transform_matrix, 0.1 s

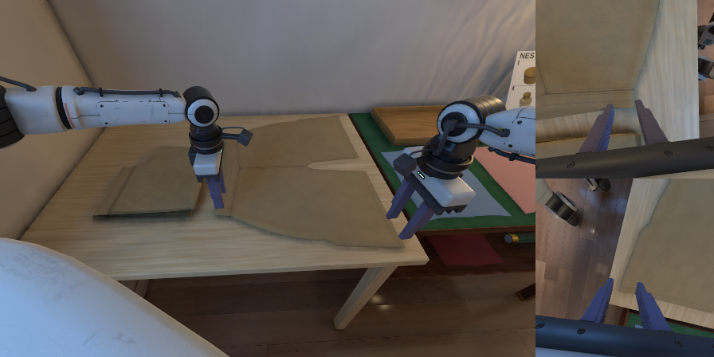R 547 -73 883, -1 0 -100, 79 61 -1, 43. L 447 350 843, 0 -1 -100, -86 -52 1, 42. Base. Head 29 45. Camera 142 39 1325, 62 34 -70, 48 -88 0
right matrix: -0.612 0.790 -0.012 0.547 0.791 0.612 0.002 -0.073 0.008 -0.008 -1.000 0.883; gripper: 0.043
left matrix: 0.517 -0.856 -0.003 0.447 -0.856 -0.517 -0.007 0.350 0.004 0.006 -1.000 0.843; gripper: 0.042
base: 0.000 0.000 0.000
head: 0.498 0.782

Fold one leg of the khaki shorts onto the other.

right matrix: -0.570 0.821 0.000 0.556 0.821 0.570 -0.002 -0.073 -0.001 -0.001 -1.000 0.854; gripper: 0.040
left matrix: 0.517 -0.856 -0.003 0.447 -0.856 -0.517 -0.007 0.350 0.004 0.006 -1.000 0.835; gripper: 0.039
